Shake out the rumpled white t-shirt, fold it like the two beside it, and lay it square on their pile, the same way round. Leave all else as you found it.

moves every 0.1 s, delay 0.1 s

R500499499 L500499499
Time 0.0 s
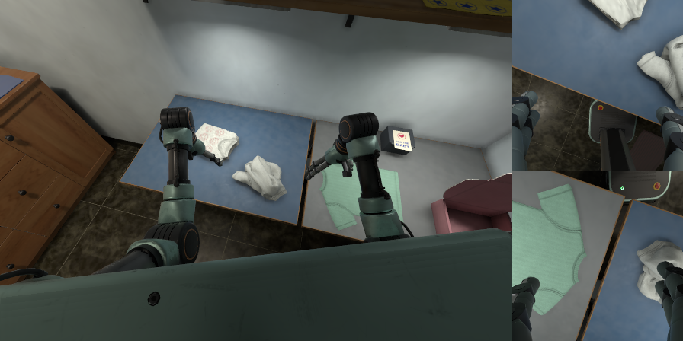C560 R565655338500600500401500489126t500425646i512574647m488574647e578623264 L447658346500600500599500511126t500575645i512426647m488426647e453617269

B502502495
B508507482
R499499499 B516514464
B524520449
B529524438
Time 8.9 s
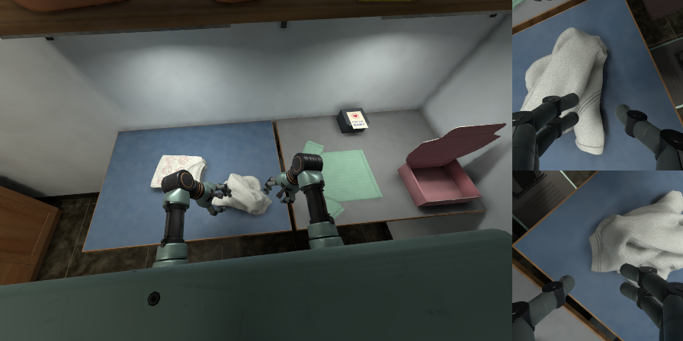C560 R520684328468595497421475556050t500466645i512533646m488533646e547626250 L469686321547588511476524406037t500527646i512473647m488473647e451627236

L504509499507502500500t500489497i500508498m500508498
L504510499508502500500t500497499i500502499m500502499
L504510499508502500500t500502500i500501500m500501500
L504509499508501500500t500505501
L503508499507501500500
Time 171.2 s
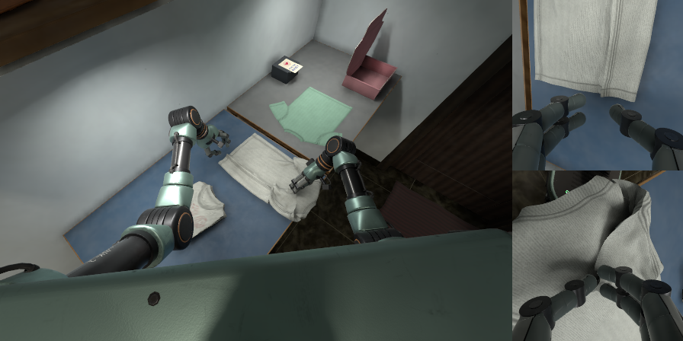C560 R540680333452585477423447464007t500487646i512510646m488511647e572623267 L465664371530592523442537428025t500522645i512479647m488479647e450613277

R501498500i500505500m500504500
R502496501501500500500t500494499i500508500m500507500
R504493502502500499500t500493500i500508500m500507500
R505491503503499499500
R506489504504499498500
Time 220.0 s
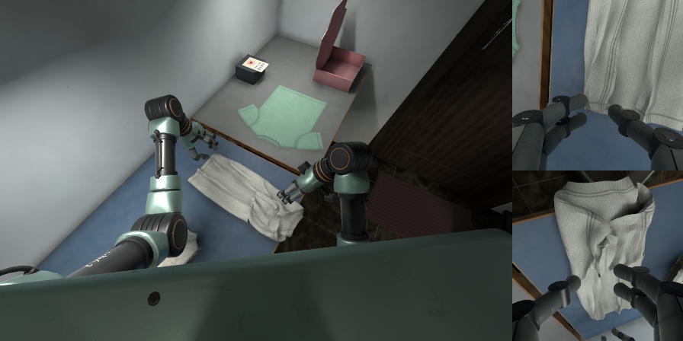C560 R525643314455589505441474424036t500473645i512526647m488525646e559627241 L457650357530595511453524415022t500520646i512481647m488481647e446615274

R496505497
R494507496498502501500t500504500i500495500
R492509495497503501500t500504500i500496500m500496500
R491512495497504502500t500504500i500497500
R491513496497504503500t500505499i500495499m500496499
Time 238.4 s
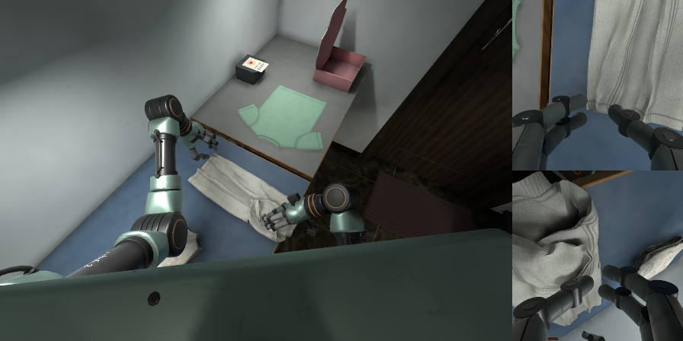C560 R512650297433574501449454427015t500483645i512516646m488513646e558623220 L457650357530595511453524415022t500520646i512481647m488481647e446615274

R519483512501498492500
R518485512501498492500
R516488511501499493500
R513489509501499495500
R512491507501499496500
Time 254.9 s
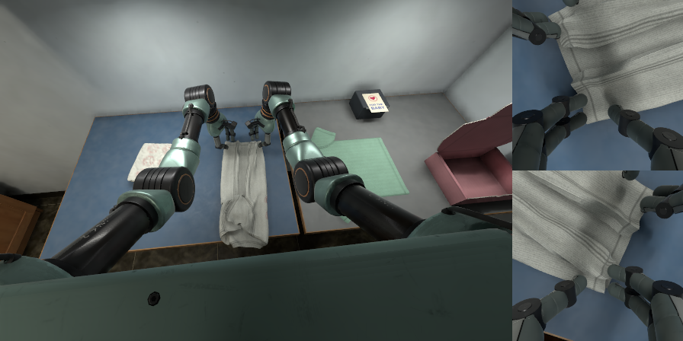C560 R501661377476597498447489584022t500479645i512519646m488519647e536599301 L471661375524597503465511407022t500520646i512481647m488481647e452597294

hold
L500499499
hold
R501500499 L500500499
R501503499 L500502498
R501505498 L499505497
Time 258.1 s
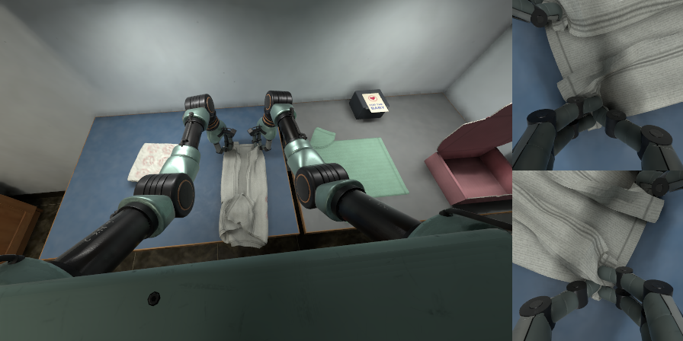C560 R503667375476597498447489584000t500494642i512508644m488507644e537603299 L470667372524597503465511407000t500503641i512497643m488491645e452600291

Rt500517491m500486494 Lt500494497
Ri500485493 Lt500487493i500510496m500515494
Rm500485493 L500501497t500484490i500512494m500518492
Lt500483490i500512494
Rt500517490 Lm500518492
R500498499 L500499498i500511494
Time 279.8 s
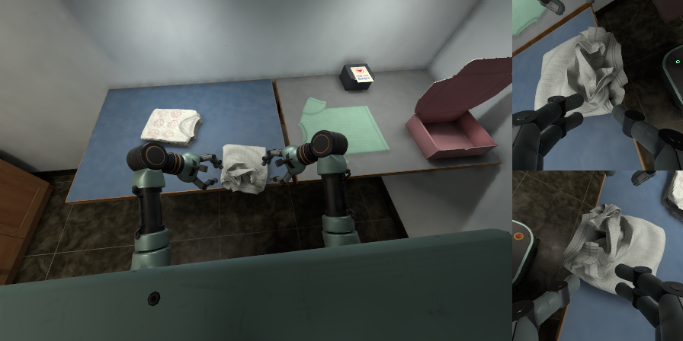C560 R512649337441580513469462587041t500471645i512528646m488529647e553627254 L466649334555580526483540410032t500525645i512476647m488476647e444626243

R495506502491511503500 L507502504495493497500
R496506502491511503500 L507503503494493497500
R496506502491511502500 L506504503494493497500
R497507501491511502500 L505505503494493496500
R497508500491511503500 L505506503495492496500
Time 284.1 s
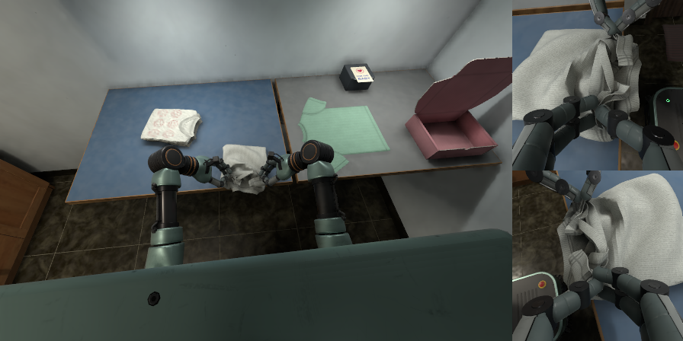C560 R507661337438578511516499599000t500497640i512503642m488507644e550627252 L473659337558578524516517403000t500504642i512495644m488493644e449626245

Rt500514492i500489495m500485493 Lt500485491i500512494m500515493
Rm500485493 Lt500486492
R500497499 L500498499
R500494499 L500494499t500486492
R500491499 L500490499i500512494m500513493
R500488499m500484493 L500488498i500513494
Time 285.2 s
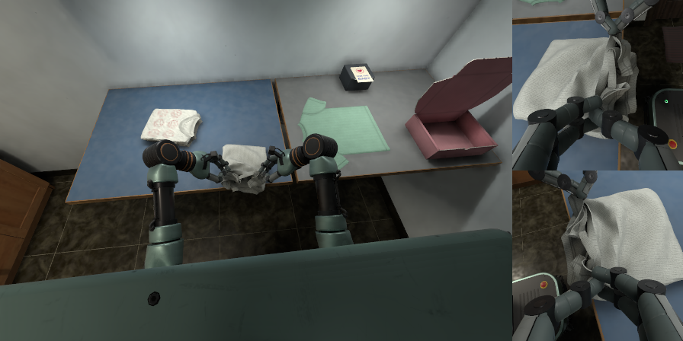C560 R507654338438578511516499599000t500498641i512502643m488506645e550626254 L473652337558578524516517403000t500499640i512497643m488497644e449625247

hold
Rm500483492
L500499499i500514493m500514493
Ri500487493
Rt500516490
Lt500486491
R501498499 L500497499
R500492500m500483491 L500492500
R500486502 L499487502
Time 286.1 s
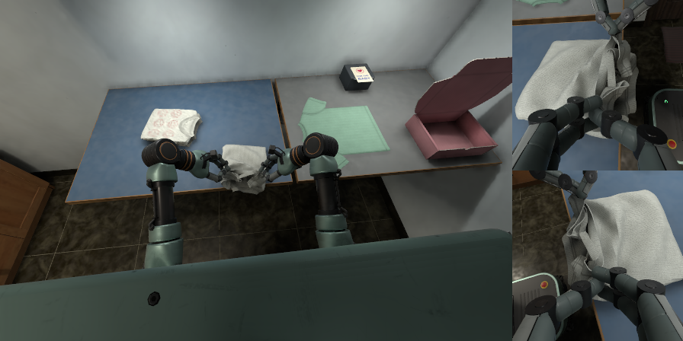C560 R507653338438578511516499599000t500498641i512502643m488506645e550626254 L473651337558578524516517403000t500499641i512497644m488498644e449625247

R500482503499500499500 L499483503499500501500
R500481504 L499481504
R500479505499500499500 L500479506499500501500
R500478507 L499479508
R500478509500499498500 L499479509499500501500
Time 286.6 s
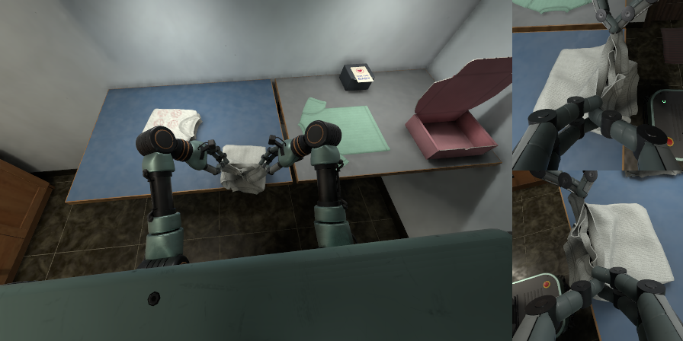C560 R507643341439579510516500599000t500498641i512502643m488506645e548625261 L472641341557579523516516403000t500499641i512497644m488498644e449624254

R499479510 L498480510499500502500
R499479513499500498500 L499480513499501502500
R499479516 L499480516
R499479520499500498500 L498480520499500501500
R499481522 L498482522499500502500
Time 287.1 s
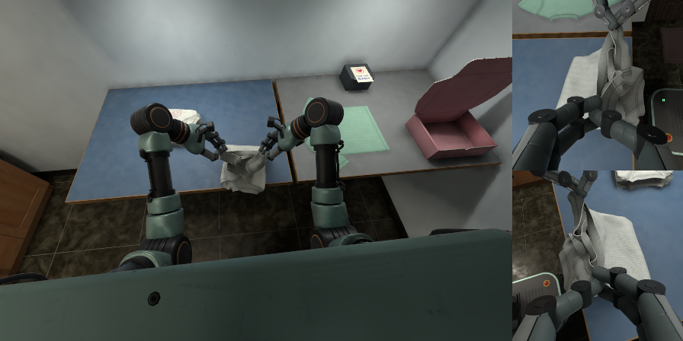C560 R507633347442581509516500599000t500498641i512502643m488506645e547623270 L471632347556580521515515402000t500499641i512497644m488498644e449621263

R498483524499500498500 L498484524499500502500
R499485525 L498486524499500501500
R499488524500500499500 L498489524499500501500
R499491523500500498500 L498492523499500502500
R498493523 L498494523i500514493
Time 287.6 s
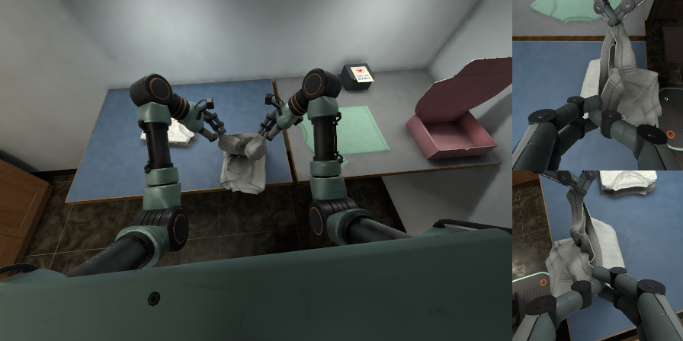C560 R506626361444583507515502599000t500498641i512502643m488506645e546615286 L470626361553583518514513402000t500499640i512497644m488498644e447612279

R498493523500500499500 L498494522500500501500
R499494522499500499500 L498495522500500501500
R499495521499500498500 L499496520499500501500
R499496520 L499497519499500501500
R499497518 L499497518500500501500
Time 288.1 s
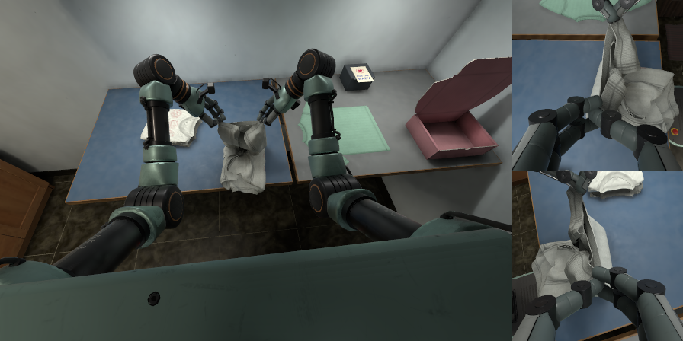C560 R505624373447584506515503599000t500498641i512502643m488506645e546607297 L469624372552584517514511402000t500499640i512497644m488498644e444604288

R500497516500500499500 L499497516500500501500
R500498512 L500498512500500501500
R500498507 L500498506
hold
hold
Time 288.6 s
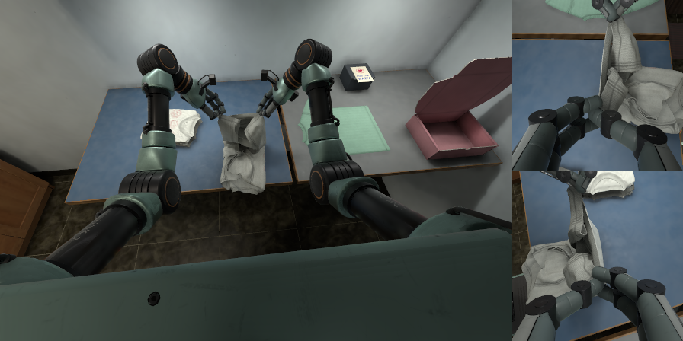C560 R505623378447585505515503599000t500498641i512502643m488506645e546603301 L469623378551585516514511402000t500499640i512497644m488499644e444599292

Lt500486491m500513493
L500499499
hold
R499500499
hold
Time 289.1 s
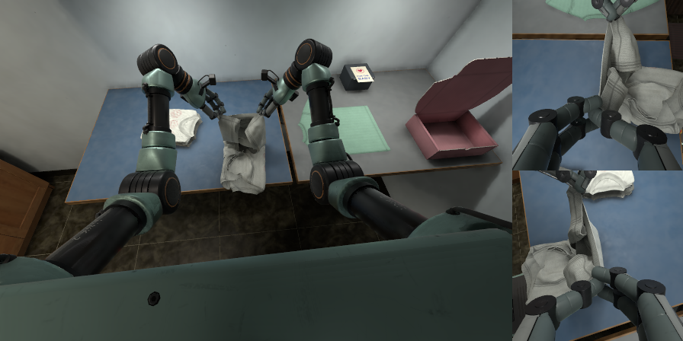C560 R505623379447585506515503599000t500498641i512502643m488506645e546603301 L469623378551585517514511402000t500499640i512497644m488499644e444599293

hold
R500499499
hold
L500499498
R501498494501500500500 L500499494
R501498488501500501500 L501499489501500499500
R501498483502500501500 L501499485502500499500
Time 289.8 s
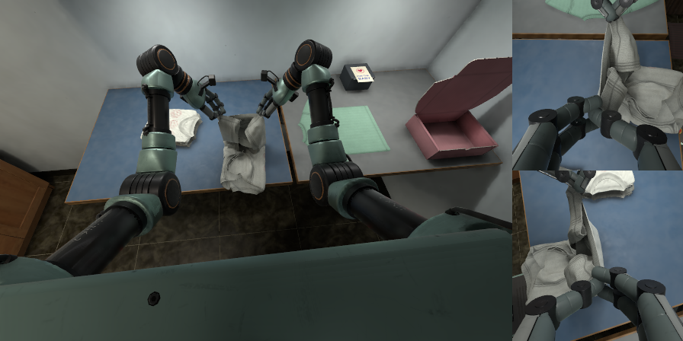C560 R505624376447585506515502599000t500498641i512502643m488506645e546604299 L469623376551584517514511402000t500499640i512497644m488499644e444601291

R500497482502500502500 L501499483503500499500
R500498481502500502500 L501499482503500499500
R501499481502499502500 L501500481502500498500
R501500480503499502500 L501500481503500498500
R501500478503500502500 L501501480503500498500
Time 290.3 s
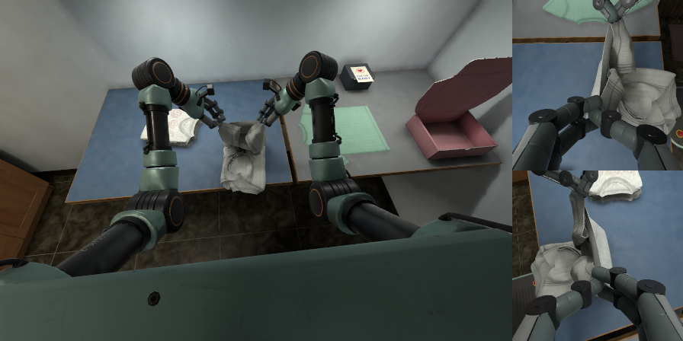C560 R505623368444582510515498599000t500498641i512502643m488506645e546611291 L469624368553582521514516402000t500499640i512497644m488499644e445609283

R501501476503500503500 L502502478504500498500
R502503475503500503500 L502504477504500498500
R502506475504500503500 L501507477505500498500
R502508475504500504500 L501509477505500497500
R502510476505500503500 L501511477506501498500
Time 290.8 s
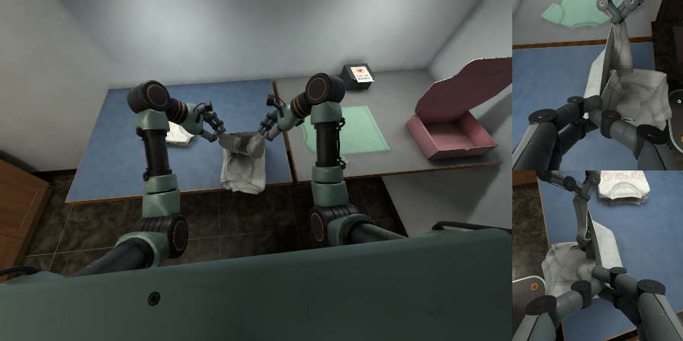C560 R506626356440578515515493599000t500498641i512502643m488505645e547619278 L470627357556578528516524404000t500499640i512497644m488499644e446618270

R502511477506500502500 L501512478506501499500
R501513477507499502500 L502513478507500500500
R501515477508499502500 L501514478508500500500
R501517477508500501500 L501515479508500500500
R501519478508500501500 L501517480508500501500
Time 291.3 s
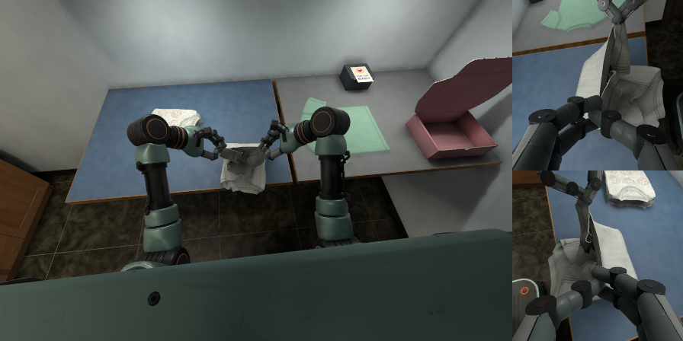C560 R507633344437574525515481597000t500498641i512502643m488505645e548625259 L471634346556573538515536408000t500499640i512497644m488499644e449624252

R501519480509500501500 L502518481508500501500
R501520481509500501500 L501519481508500501500
R501520482508500501500 L501519483508500500500
R500521484508500501500 L500519485508500500500i500515493
R500520486508500501500 L501519486508500501500
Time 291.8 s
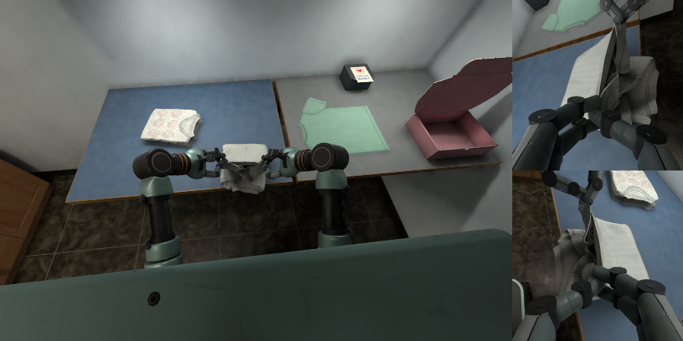C560 R507644336436568535516467593000t500498641i512502643m488505645e548626239 L471644338556568548515549414000t500499640i512497644m488501643e451627235

R500520487508501501500 L501519487508500501500
R501520488508501501500 L501518489508500501500t500485491
R501520490508500501500 L500518490508499501500
R501519491508500501500 L500518491508499500500
R501518492507500501500 L500517492507500500500m500512494
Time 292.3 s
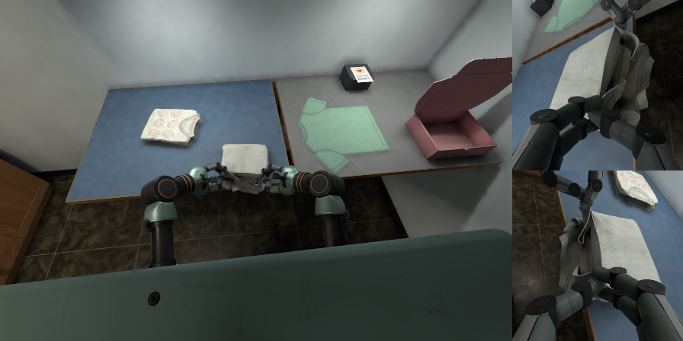C560 R507654331435561545517454587000t500499641i512502643m488505645e550624226 L472653333554561557514561422000t500498641i512498644m488501643e452626221

R500517493507500501500 L500516493507500501500
R500515494506500501500 L501514494506500501500i500515492
R500514494505500501500 L501514495506500500500m500512493
R500512496505500500500 L500511496505500500500
R500508497 L500507497
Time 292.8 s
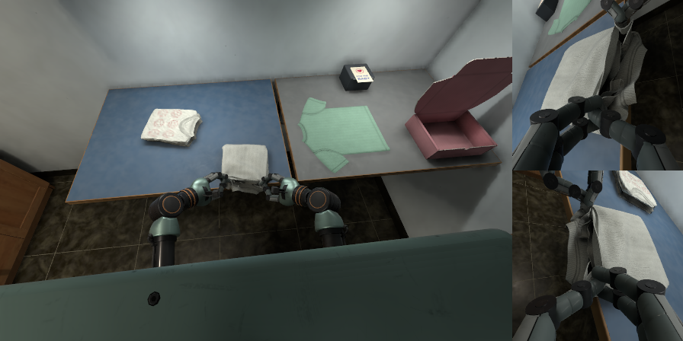C560 R507662328434555551517446582000t500499641i512502643m488505645e552623220 L472661331554555563514569429000t500498641i512498644m488501643e451625215

hold
L500500499
hold
hold
hold
R500499500
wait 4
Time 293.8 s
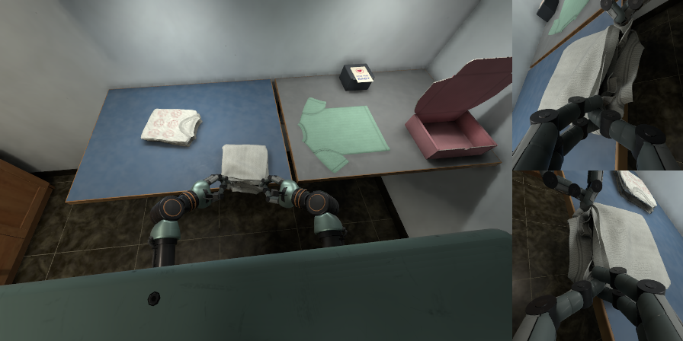C560 R507663328434555551517445582000t500499641i512502643m488504645e552622220 L472662330554555564514569429000t500498641i512498644m488501643e451625215

hold
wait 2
R500500499t500515491i500488494m500485492 L500500499m500511494
R500502499t500508496i500494497m500491496 L500501499t500492496i500509496m500505497
R500501499t500494502i500506501m500503500 L500500500t500508502i500495500m500492501
R501499499t500488504i500510503m500508502 L500498500t500512504i500493502m500489503
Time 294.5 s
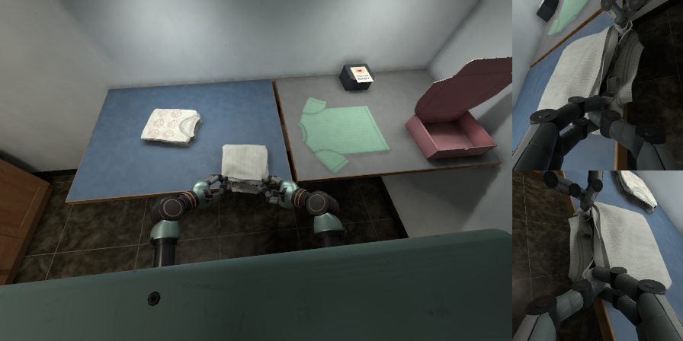C560 R507664328434555551517445582000t500498641i512504644m488505645e552622220 L472662330554555564514569429000t500499641i512496645m488499644e451625215

R502496498t500481505i500514503m500515502 L499496498t500521504i500486502m500483503
R504495497t500486504i500508502m500509501 L497495496t500513505i500493502m500490503
R504495496t500491501i500508500m500508500 L496495495501501500500t500512502i500491501m500488501
R503497496502499500500t500497500i500505500m500503500 L497495496502502500500
R503497497505496499500 L497496496503505501500m500495500
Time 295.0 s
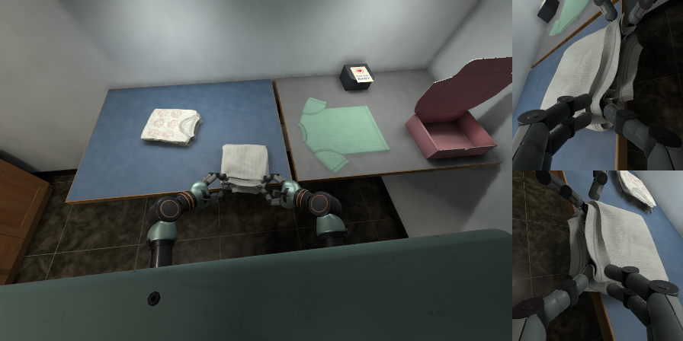C560 R508662327434555551517445582020t500480646i512516646m488518646e553622219 L471660329554554564513570429015t500517645i512484647m488485646e450624214

R504497497508493497500t500497499i500504500m500503500 L497497496505509503500t500503500i500497500m500497500
R504498497509492496500t500489500i500512500m500512500 L497498497507512503500t500511500i500489500m500490500
R504498497510491496500t500487500i500514500m500514500 L496498497507513503500t500511500i500489500m500489500
R504499497510491496500t500490500 L496497496507512503500i500491500
R504500497510492496500 L496497496507512503500
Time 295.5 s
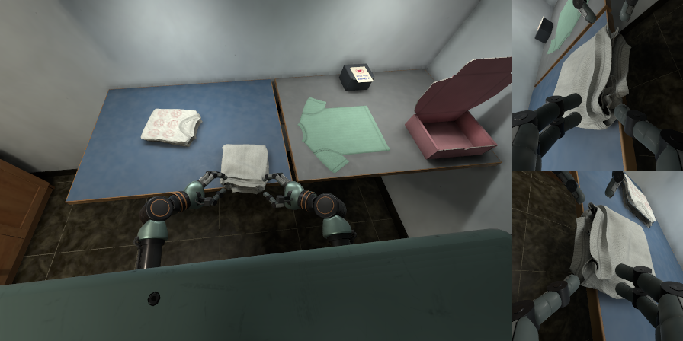C560 R510661326430551550504433574043t500469646i512530647m488530647e558622218 L469659328563551559498577436039t500529645i512473647m488473647e442625214

R503501498510492496500 L497498496507512502500
R502502499510492496500 L496499496507512502500
R501503500509492496500 L496499496506512503500
R501504500509492496500 L497499496507512503500
R501504501510491496500 L497499496507512503500
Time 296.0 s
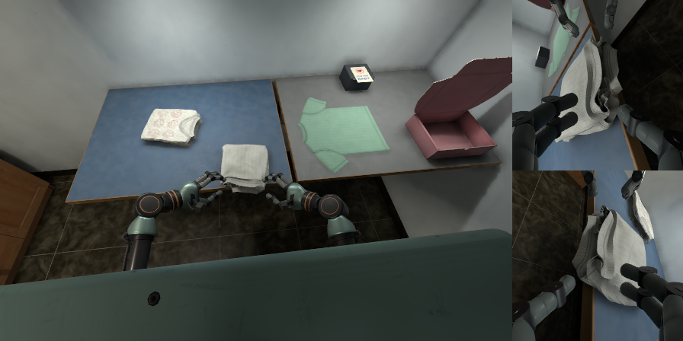C560 R512662326426548548487420559050t500466646i512533647m488533647e564623219 L467658325573548549479584449043t500531645i512470647m488470647e431625218

R500504501510491497500 L497500495507512503500
R499504501510491497500 L497499496507512503500
R499504501510492496500 L497501496506512503500
R499504501510492496500 L497501496506512503500
R500503501510492496500 L497501496507512503500
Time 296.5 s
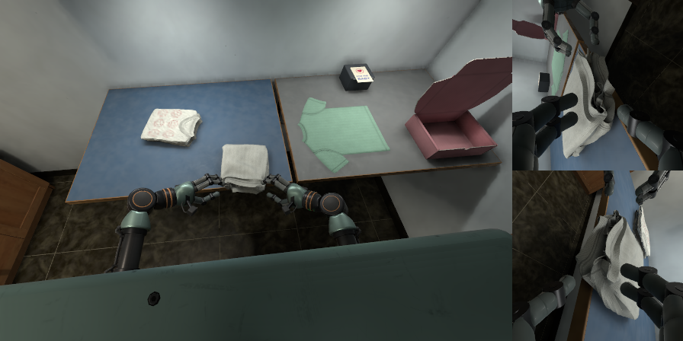C560 R511665326422544545474413541050t500466646i512533647m488533647e566624223 L466659323580547538466587466043t500531645i512470647m488470647e426625222

R500503501509492496500 L497501496507512503500
R499503501510492496500 L497502496507512503500
R499504501510491496500 L498502496507512503500
R499503501509492496500 L498502496506512502500
R500502501506495498500 L499500498504508501500
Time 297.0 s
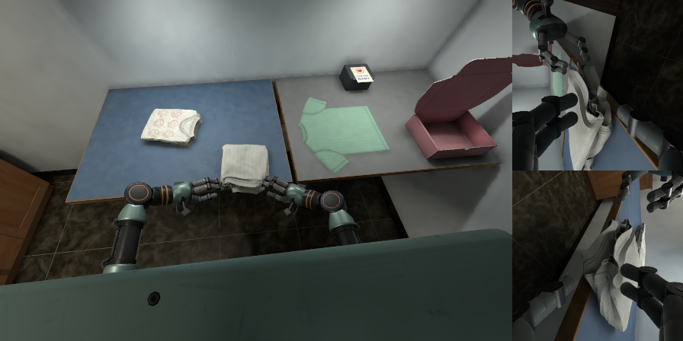C560 R511667327419543541464410522050t500466646i512533647m488533647e567624226 L465660321584547528457588483043t500531645i512470647m488470647e424625226

hold
hold
hold
hold
R500500499501500502500t500496500i500504500m500504500
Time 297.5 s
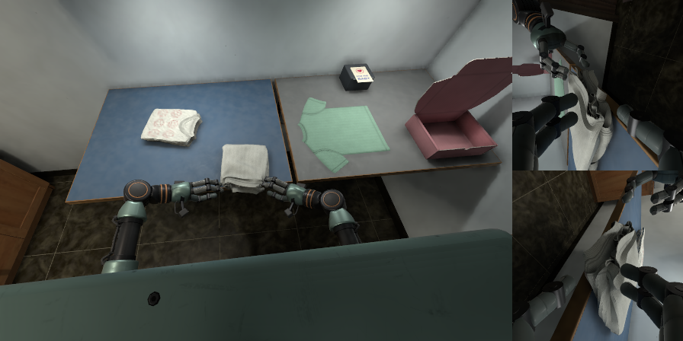C560 R510667327418542540462409518050t500466646i512533647m488533647e568625227 L464660321585546525455589487043t500531645i512470647m488470647e423625228

R500500499502500504500
R500501498502500505500
R500501498502500505500
R500501498503500505500
R499500499503500505500t500498500i500501500m500502500
